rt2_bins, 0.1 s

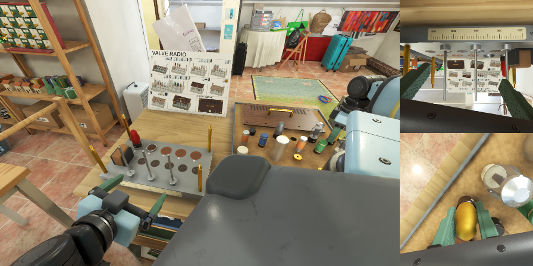R 17 -769 892, 0 0 -100, 22 98 0, 30. L 411 -170 954, 33 -83 -45, 94 26 20, 110. Base. Head -55 40. Camera 162 -70 1323, 44 -63 -64, -82 -57 0

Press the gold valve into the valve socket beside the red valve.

0 128 128 134 128 128 128 200 128 128 128 128 128 128 0 128 128 128 128 128
